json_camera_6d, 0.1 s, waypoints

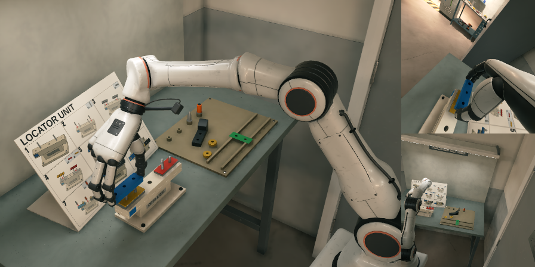R -197 133 1088, 0 82 57, -56 47 -68, 102, tips 22 4 177, 34 127 178, 9 127 178, -14 61 79, -31 60 72. Camera 882, 0 -81 -58
{"arm": {"position": [-0.197, 0.133, 1.088], "rotation": [0.829, 0.320, -0.458, -0.559, 0.474, -0.680], "gripper": 0.102, "thumb": [0.022, 0.004, 0.177], "index": [0.034, 0.127, 0.178], "middle": [0.009, 0.127, 0.178], "ring": [-0.014, 0.061, 0.079], "little": [-0.031, 0.060, 0.072]}}

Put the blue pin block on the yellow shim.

{"arm": {"position": [-0.197, 0.133, 1.089], "rotation": [0.821, 0.328, -0.467, -0.571, 0.465, -0.677], "gripper": 0.087, "thumb": [0.023, 0.042, 0.175], "index": [0.032, 0.110, 0.178], "middle": [0.008, 0.109, 0.176], "ring": [-0.015, 0.060, 0.080], "little": [-0.031, 0.060, 0.072]}}
